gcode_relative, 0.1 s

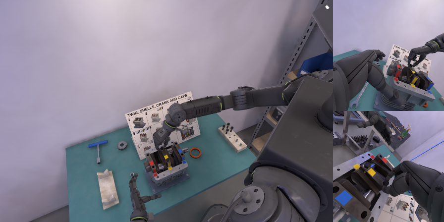R 494 34 226, 0 0 -100, 29 96 0, 8, tips 11 25 104, 15 55 105, 6 38 58, -8 34 52, -18 33 48. L 416 206 226, 13 -92 -36, -98 -7 -20, 81, tips 12 25 95, 18 -104 95, 3 -104 96, -10 -104 93, -24 -101 75. Base. Camera 137 363 976, 48 -50 -72, -75 -66 -4

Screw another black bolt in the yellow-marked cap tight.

T1 G91 G1 X0.0 Y0.0 Z0.0 A0.0 B0.0 C0.0 S2.4
T1 M100 (thumb) -2.0 2.9 -0.4
T1 M100 (index) 2.4 -2.7 -0.5
